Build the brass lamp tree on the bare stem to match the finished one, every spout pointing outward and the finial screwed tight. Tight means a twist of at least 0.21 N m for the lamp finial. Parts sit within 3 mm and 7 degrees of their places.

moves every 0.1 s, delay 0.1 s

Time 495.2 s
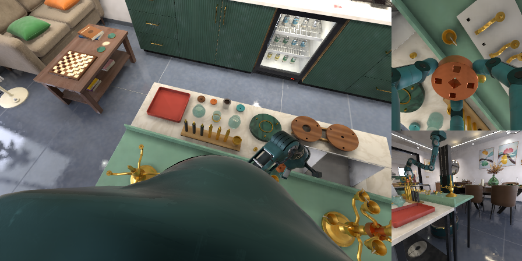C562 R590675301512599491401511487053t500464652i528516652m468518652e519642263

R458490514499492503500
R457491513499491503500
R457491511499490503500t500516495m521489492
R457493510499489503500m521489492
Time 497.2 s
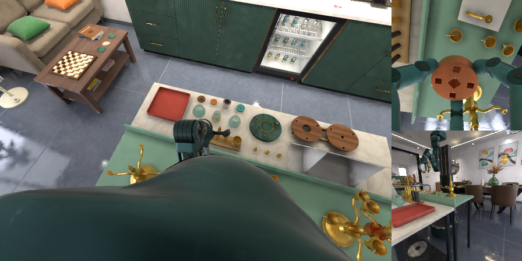C562 R502662317502600494449496414053t500464652i528516652m468518652e502645255

R459492498502485503500i482488492m522490492
R459492497502484504500i482488492m522490492
R459492495502485504500i482488492m522490492
R459492493502485503500i482488492m522490492
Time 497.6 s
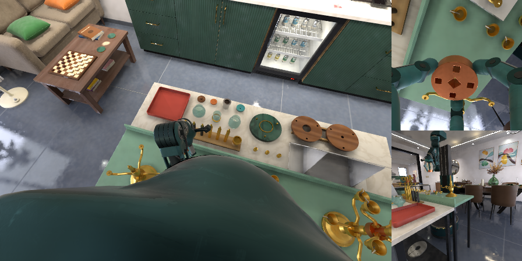C562 R485659316499600497469497405053t500464652i528516652m468518652e500644256

R459492492502485503500i482488492m522490492
R459492492502485503500i482488492m522490491
R458492492502485504500i482488492m522490491
R458492491502485504500i482488492m522490491
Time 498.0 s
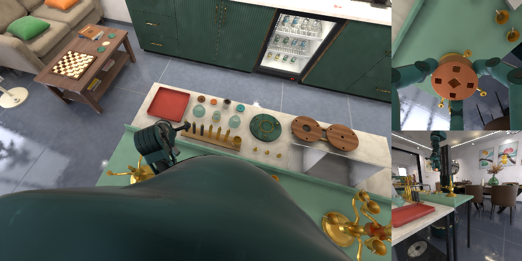C562 R468656313496600499490499400053t500464652i528516652m469518652e496644258

R457493489503486504500i482488492m521490492
R457494487503486503500i482488492m521490492
R458496485503486503500i482488492m521490492
R460500484503487502500i482488492m521490492
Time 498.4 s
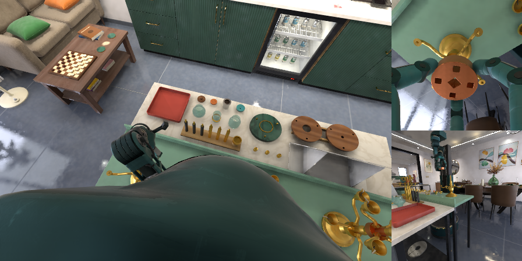C562 R450654309492600502511503401053t500464652i528516652m469518652e491643259

R461506483503487501500i482488492m521490492
R465513484502489499500i482488492m522490492
R471518487502491497500i482488492m522490492
R482521491502493496500i482488492m522490492
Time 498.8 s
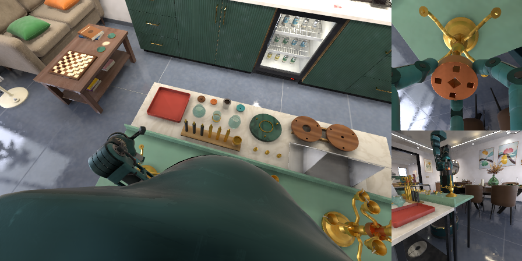C562 R432658302492600504530507405053t500464652i528516652m469518652e487643257

R492521495501496495500i482488492m522490492
R499518497i482488492m522490492
R501513499i482488492m522490492
R501506500i482488492m522490492
